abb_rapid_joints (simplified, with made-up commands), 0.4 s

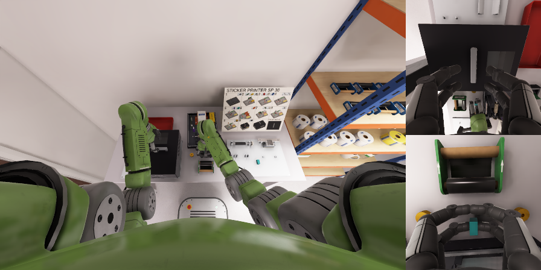R joints -25 8 16 69 138 129 69, 419 -15 8, -20 0 -98, 0 100 0, 0, tips 18 -10 127, 18 1 127, -18 13 130, -18 -13 130. L joints 10 -38 82 69 120 148 -70, 413 254 188, 0 0 -100, 100 0 0, 46, tips 18 31 147, 18 -31 146, -18 -31 147, -18 31 146. Torso joints 848. Base. Head 0 60. Camera 99 1 827, 50 0 -87, 0 -100 0
T_ROB_R: MoveAbsJ [-25.0,7.5,16.3,68.7,138.4,129.5,68.9], v10, fine, tool0;
T_ROB_R: g_MoveTo 0.0;
T_ROB_R: Set_thumb [18.2,-9.7,127.3];
T_ROB_R: Set_index [18.4,1.2,126.8];
T_ROB_R: Set_middle [-18.4,12.8,130.0];
T_ROB_R: Set_ring [-18.4,-12.7,130.1];
T_ROB_L: MoveAbsJ [9.6,-37.5,81.6,68.8,119.6,148.4,-70.0], v10, fine, tool0;
T_ROB_L: g_MoveTo 45.7;
T_ROB_L: Set_thumb [18.5,30.7,146.6];
T_ROB_L: Set_index [18.4,-31.0,146.3];
T_ROB_L: Set_middle [-18.4,-31.0,146.8];
T_ROB_L: Set_ring [-18.4,30.9,146.4];
Set_torso [847.5];
Set_base [0.0,0.0,0.0];
Set_head [0.1,60.0];

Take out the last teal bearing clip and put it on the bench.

T_ROB_R: MoveAbsJ [-24.9,7.8,15.6,68.4,139.3,128.1,69.6], v20, fine, tool0;
T_ROB_R: Set_thumb [18.3,-1.0,121.8];
T_ROB_R: Set_index [18.4,-12.8,116.3];
T_ROB_R: Set_middle [-18.4,-9.9,114.9];
T_ROB_R: Set_ring [-18.4,9.8,114.3];
T_ROB_L: g_MoveTo 46.5;
T_ROB_L: Set_thumb [18.5,30.9,146.6];
T_ROB_L: Set_index [18.4,-31.9,146.0];
T_ROB_L: Set_middle [-18.4,-31.7,146.5];
T_ROB_L: Set_ring [-18.4,31.2,146.1];
Set_base [-0.1,0.1,0.0];
